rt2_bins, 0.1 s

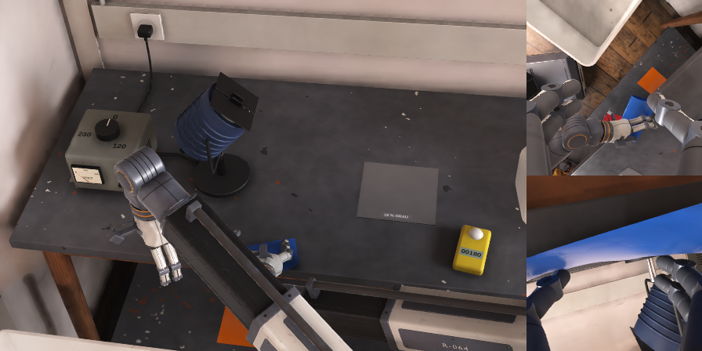R 710 -5 23, 78 -48 -41, 59 79 19, 92, tips 0 -57 145, 12 52 147, -12 52 146. L 633 258 242, 0 0 -100, 99 -16 0, 70, tips 0 45 145, 12 -43 147, -12 -43 147. Camera -282 581 1453, 59 -36 -73, -57 -82 -6

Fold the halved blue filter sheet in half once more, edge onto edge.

0 128 128 128 127 129 129 59 128 129 128 128 128 128 128 128 128 128 128 128 128 128 128 113 128 128 128 128 128 128 128 128 128
